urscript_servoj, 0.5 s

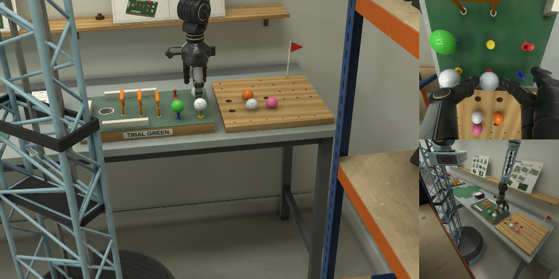R joints 10 73 0 115 -4 -8 -46, 518 -86 77, 0 0 -100, 78 63 0, 38, tips 0 -32 176, 30 96 176, 0 29 177, -30 94 176. Torso joints 894. Base. Camera -860 -1033 832, 73 48 -50, 53 -85 -3
servoj([0.1779, 1.2716, -0.0084, 2.0146, -0.0666, -0.1451, -0.7959])
rq_move(192)
set_thumb([0.000, -0.032, 0.176])
set_index([0.030, 0.096, 0.176])
set_middle([0.000, 0.029, 0.177])
set_ring([-0.030, 0.094, 0.176])
set_torso([0.894])
set_base([0.000, 0.000, 0.0000])

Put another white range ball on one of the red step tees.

servoj([0.1797, 1.2848, -0.0087, 2.0034, -0.0682, -0.1469, -0.7959])
rq_move(193)
set_thumb([0.000, -0.033, 0.176])
set_middle([0.000, 0.030, 0.178])
set_base([0.000, 0.000, -0.0002])
